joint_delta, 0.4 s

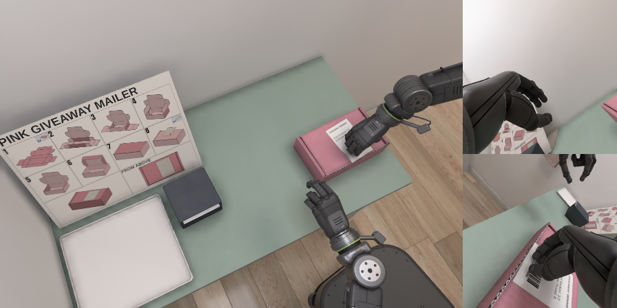R joints 77 34 -101 94 100 -40 -38, 476 -24 855, 1 0 -100, 3 100 0, 8, tips 13 29 105, 17 50 106, 3 50 106, -11 50 102, -23 52 92. L joints -16 47 -25 135 123 40 -94, 445 189 948, 81 -10 -58, -57 7 -82, 18, tips 13 -24 104, 20 -55 105, 5 -54 105, -8 -33 56, -18 -33 50. Torso joints 732. Base. Camera 333 494 1738, 34 -23 -91, -57 -82 0

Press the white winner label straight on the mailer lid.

R509508503515500492511504t504497501i500500500m500501500r500500500l500501500 L500500500501500500500500t499500500l500500500 B500500500
